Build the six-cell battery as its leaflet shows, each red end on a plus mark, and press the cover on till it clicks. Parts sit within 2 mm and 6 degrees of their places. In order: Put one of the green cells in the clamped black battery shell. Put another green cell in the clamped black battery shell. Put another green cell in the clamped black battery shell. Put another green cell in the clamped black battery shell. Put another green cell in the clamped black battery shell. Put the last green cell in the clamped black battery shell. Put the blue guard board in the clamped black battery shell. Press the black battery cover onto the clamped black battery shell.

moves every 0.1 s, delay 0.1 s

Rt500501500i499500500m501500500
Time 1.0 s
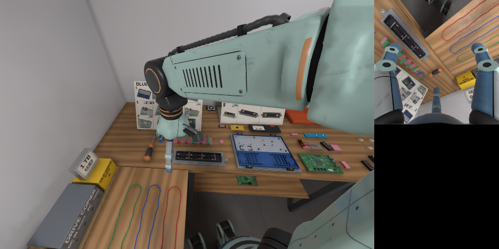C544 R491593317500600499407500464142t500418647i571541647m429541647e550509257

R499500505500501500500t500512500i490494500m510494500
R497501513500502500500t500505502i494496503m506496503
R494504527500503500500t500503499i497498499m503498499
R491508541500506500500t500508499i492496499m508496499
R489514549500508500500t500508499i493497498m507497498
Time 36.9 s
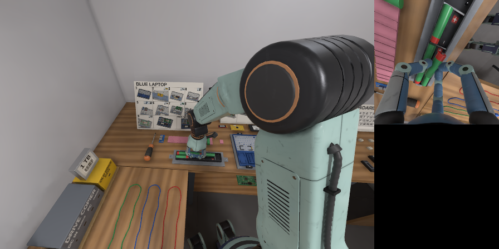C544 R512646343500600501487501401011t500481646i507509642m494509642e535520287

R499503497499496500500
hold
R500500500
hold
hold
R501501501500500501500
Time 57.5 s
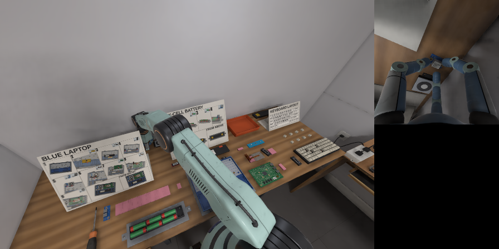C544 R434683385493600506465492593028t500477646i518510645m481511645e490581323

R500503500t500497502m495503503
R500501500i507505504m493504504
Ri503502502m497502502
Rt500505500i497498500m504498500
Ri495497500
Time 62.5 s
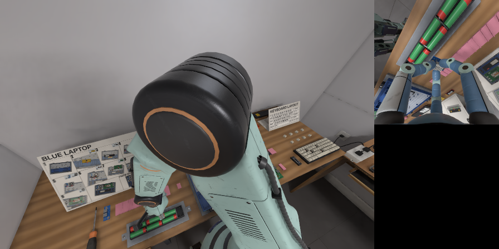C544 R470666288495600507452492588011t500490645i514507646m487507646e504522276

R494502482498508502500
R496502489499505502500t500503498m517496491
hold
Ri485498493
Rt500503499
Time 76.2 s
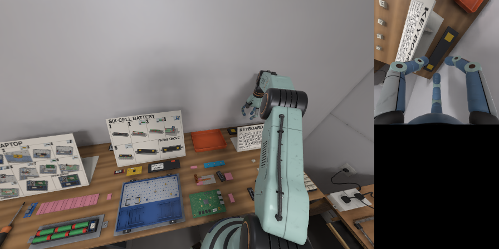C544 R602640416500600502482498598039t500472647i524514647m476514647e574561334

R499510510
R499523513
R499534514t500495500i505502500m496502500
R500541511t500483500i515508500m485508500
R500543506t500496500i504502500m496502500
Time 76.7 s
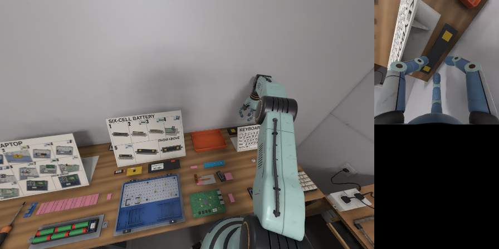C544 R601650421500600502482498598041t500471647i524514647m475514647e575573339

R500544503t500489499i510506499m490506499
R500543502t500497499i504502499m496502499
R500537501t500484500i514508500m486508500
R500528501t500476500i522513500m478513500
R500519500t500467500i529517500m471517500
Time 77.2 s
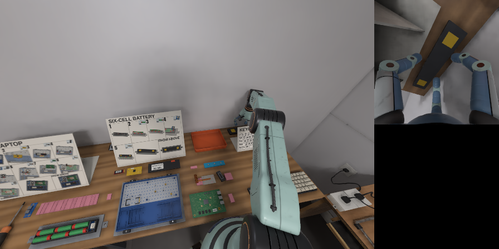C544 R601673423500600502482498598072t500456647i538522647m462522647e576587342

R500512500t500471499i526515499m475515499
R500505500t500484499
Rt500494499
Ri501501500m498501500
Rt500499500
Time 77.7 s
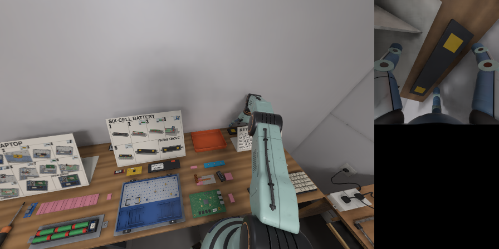C544 R601678423500600502482498598142t500419646i571541646m430541646e576591342

hold
hold
hold
R499503501
R499506502
R499509502
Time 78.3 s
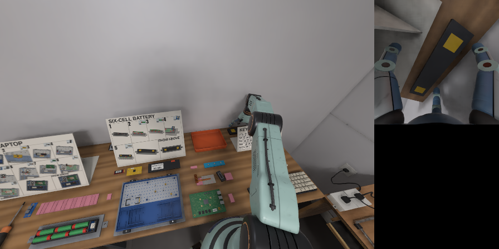C544 R601679423500600502482498598142t500418646i571541647m429541647e576591343

R500509501
R500508500
R500506500t500506500i496497500m504497500
R500504501
R500502501t500510500i492495500m508495500
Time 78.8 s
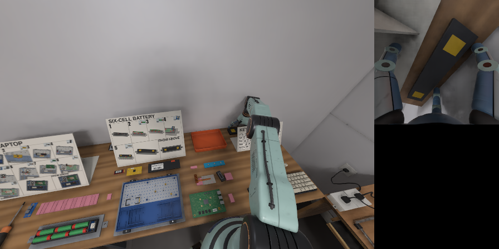C544 R601683424500600502482498598142t500420647i570540647m430540647e576596343

R500502500t500510500i490495500m510495500
Rt500509500i490495500m510495500
R500502500t500507500i491495500m509495500
R500502500t500505500i491494500m509494500
R500502500t500505500i491494500m509494500
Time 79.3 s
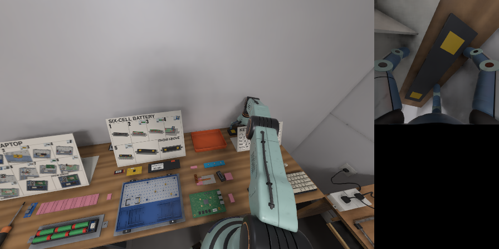C544 R601684424500600502482498598115t500434647i556533647m444533647e576597343

R500502500t500506500i491494500m509494500
Rt500507500i490495500m510494500
Rt500509500i490495500m510494500
Rt500509500i490494500m510494500
Rt500510500i490494500m510494500
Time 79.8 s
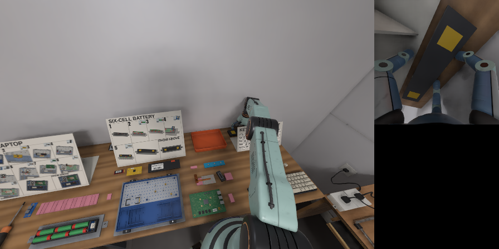C544 R601685424500600502482498598087t500443647i542524647m458525647e576598343

Rt500509500i496497500m505497500
Rt500511500i495497500m505497500
Rt500512500
Rt500503500i495497499m505497499
Rt500508499i487491496m513491496
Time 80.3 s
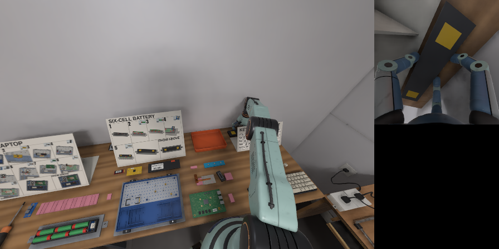C544 R601685424500600502482498598067t500454647i533520647m466520647e576598343

Rt500514497i479486492m521486492
Rt500517496
Rt500522495i487487494m514487494
Rt500521496i494487497m507487497
Ri495486497m506486497
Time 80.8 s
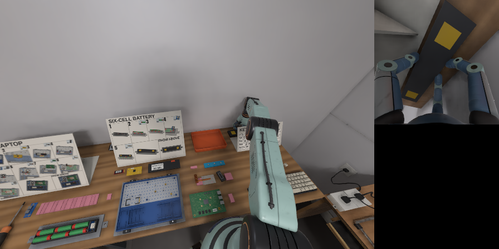C544 R601685424500600502482498598051t500453647i520517644m479517644e576598343

Ri495485496m505485496
hold
R500500500i496484496m504484496
R499495499
R497487499
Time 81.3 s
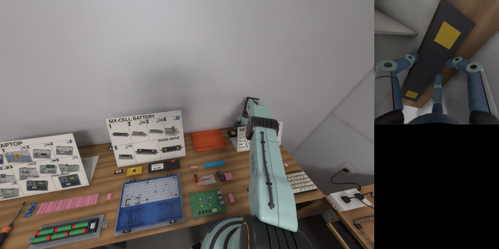C544 R601685424500600502482498598051t500453647i521516645m478516645e576598343

R493473499t500522495i498484496m503484496
R490461497
R487447496i499484497m502484497
R484437495
R483432494
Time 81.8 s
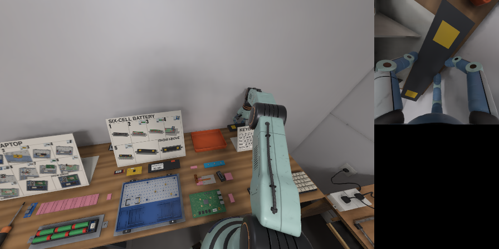C544 R596664422500600503482497598052t500451647i521514645m478514645e573580341

R481434490
R474449474498500500500
R468468456
R465486444
R464497439
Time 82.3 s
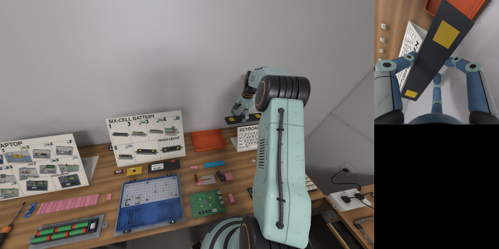C544 R582638408500600502482498598052t500451647i521514645m478514645e564549329

R464502438
R463503438
R460504439
R457504442i499486497m501485496
R452505445
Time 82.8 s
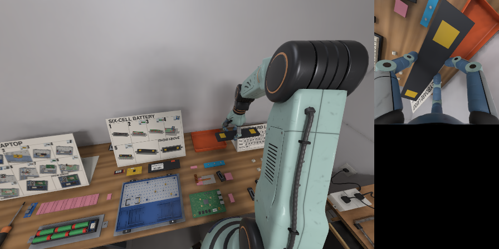C544 R561639374500600502482498598052t500451647i521514645m478514645e553524307

R449507448498500501500
R446508452
R443508457
R439509461
R437510465
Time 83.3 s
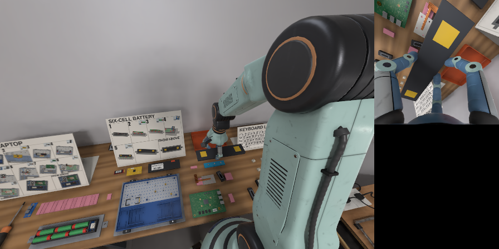C544 R532643348501600501483499598052t500450647i521514645m478514645e542515290

R435511470498500501500
R432512473
R431512475
R432512475
R431512475
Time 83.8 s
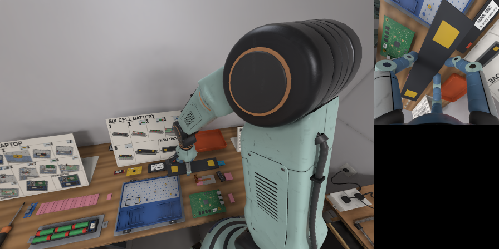C544 R497649331501600500483500598052t500450647i521514645m478514645e529517287

R432512476
R431512476499500501500
R431512476
R430512475
R430512475499500501500
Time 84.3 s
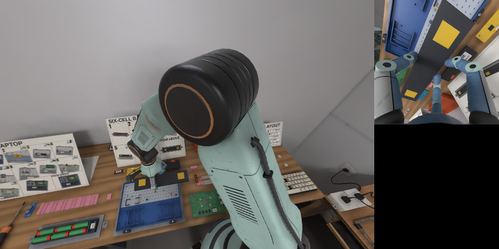C544 R461655317502600500483501598052t500450647i521514645m478514645e509524288

R430512475
R430513475
R432513475499499502500
R431513475
R431513476499500501500
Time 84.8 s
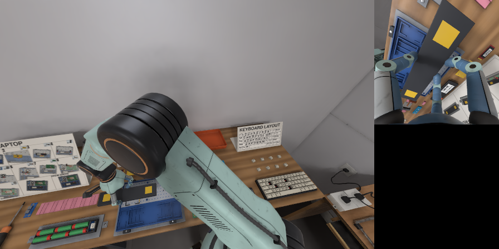C544 R424662303501600499482502598052t500450647i521514645m478514645e486538284

R432513476
R435514477
R441513479i500486497m501486497
R453511484
R463509487
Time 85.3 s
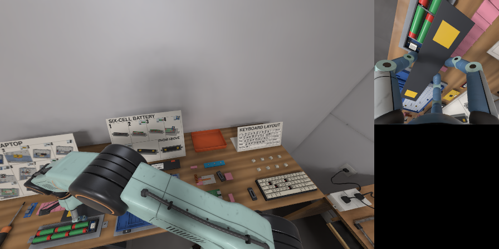C544 R390668291502600498482502598052t500450647i522514645m478514645e467563277

R475506492
R484504495
R492502498
hold
hold
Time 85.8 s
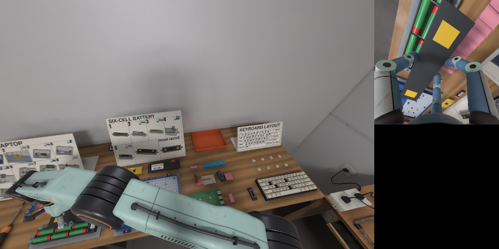C544 R380671288501600498482502598052t500450647i522514645m478514645e460578274

hold
B500502500
B501508500
B503517500
B504524500
B504528500
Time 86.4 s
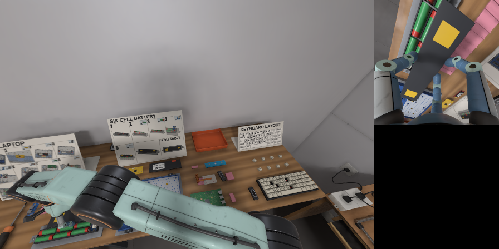C544 R380670288500600498482502598052t500450647i522514645m478514645e459578274

B504528500
B503525500
B502518500
B501510500
hold
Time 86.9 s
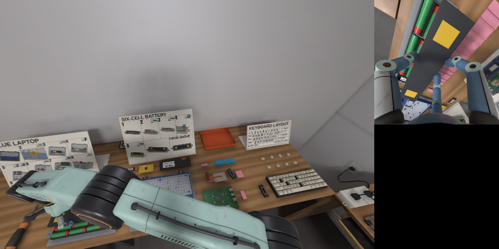C544 R381671288501600498482502598052t500450647i522514645m478514645e461578274

hold
hold
hold
hold
hold
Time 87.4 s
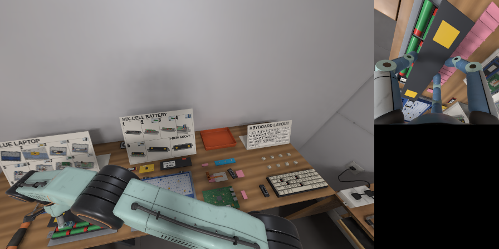C544 R380671288500600498482502598052t500450647i522514645m478514645e460578274

hold
R501500496
R502501492499500500500
R502503488497500499500
R502505486496500499500
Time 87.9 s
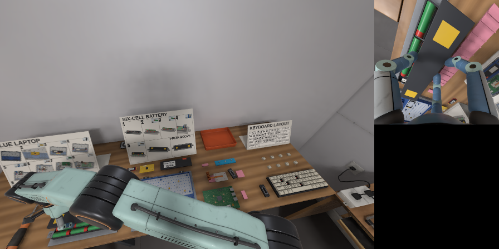C544 R381671286501600497482503598052t500450647i522514645m478514645e461577273

R502508486495501499500
R502511489494501499500
R502511493495500499500
R501509497497500500500
R500507499498500500500
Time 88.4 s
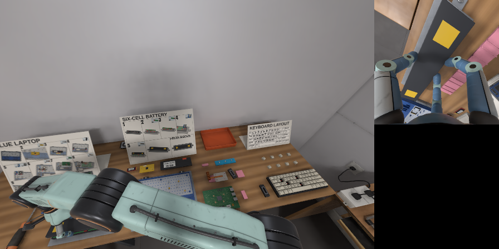C544 R382676280503599489483512598052t500450647i522514645m478514645e460580273

R500506500
R500505500
R500504500
R499502498
R498501497
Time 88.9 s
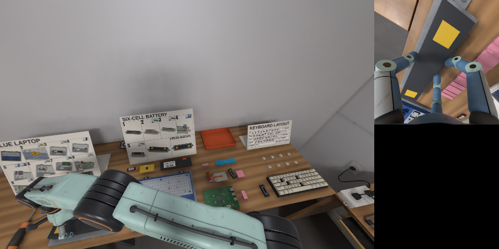C544 R382679279503599487483513598052t500450647i522514645m478514645e459582273

R498501496501500500500
R498500496502500500500
R498499496504500501500
R498500497506500501500
R499500498506501501500
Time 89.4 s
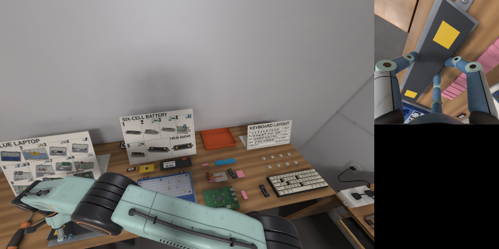C544 R381679278502600491483510598052t500451647i521514645m477514645e459582271

R500500499505501501500
hold
R500500500
hold
hold
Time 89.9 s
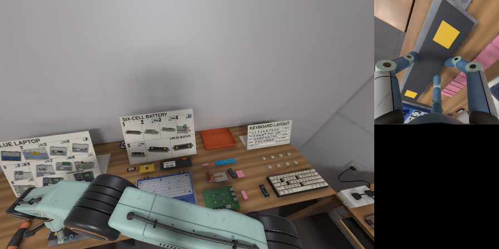C544 R382679278501600498483503599052t500451647i521514645m477514645e459579269

R500501500
R500503500
R500505500
R500506500
R500508500
R499510499
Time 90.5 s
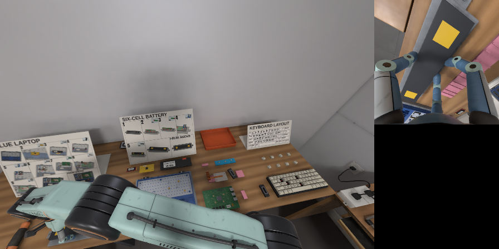C544 R381680278501600497483503599052t500450647i521514645m478514645e458580269

R499501500
Ri488492494m513492494
hold
R500501500
Ri490489495m509489495
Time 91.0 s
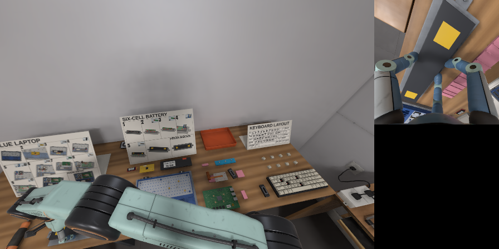C544 R382680278501600497483503599049t500452646i519515644m481516644e459580270

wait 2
R500499501i492488495m507488495
R500498501
R500497501
R500496501i492487494m507487495
hold
